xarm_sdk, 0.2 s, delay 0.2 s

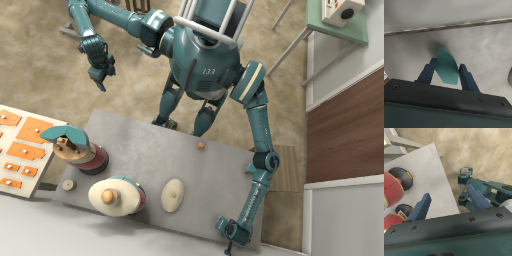R 281 -308 1047, 0 0 -100, -99 -15 0, 79. L 554 457 820, 0 0 -100, -7 -100 0, 50. Base. Camera 595 140 1835, -37 -4 -93, -47 87 15
right.set_servo_cartesian([281.3, -308.4, 1047.1, -179.9, 0.1, -81.3])
right.set_gripper_position(612)
left.set_servo_cartesian([554.0, 457.1, 820.0, -180.0, 0.1, -4.1])
left.set_gripper_position(387)
base.move(0.0, 0.0, 0.0)

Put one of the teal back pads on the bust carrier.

left.set_servo_cartesian([553.3, 456.7, 829.6, -180.0, 0.1, -4.1])
left.set_gripper_position(291)
